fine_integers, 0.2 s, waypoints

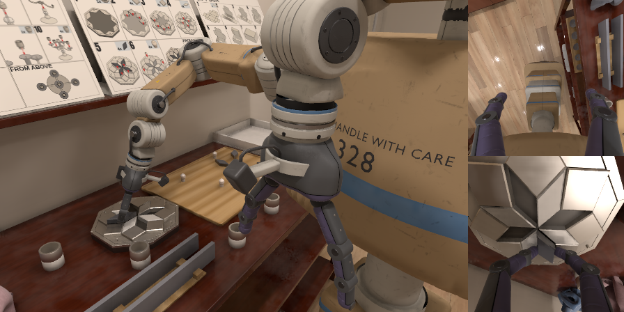R 295 -571 807, 31 -18 -93, 50 86 0, 24, tips 0 -20 146, 0 21 147. L 284 -32 1032, 0 0 -100, 0 -100 0, 126, tips 0 75 146, 0 -74 147. Base. Camera 513 140 1276, -59 -70 -40, -77 64 1
29524,-57057,80707,7281,26846,-1328,2414,0,-2014,14598,0,2060,14652,28355,-3176,103216,-31397,1,30,12610,0,7457,14601,0,-7408,14653,0,0,0

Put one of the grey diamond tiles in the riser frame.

29545,-57038,80743,7279,26836,-1323,917,0,-1614,14498,0,1460,14552,28360,-3160,103208,-31384,0,39,12610,0,7458,14601,0,-7408,14653,4,1,4
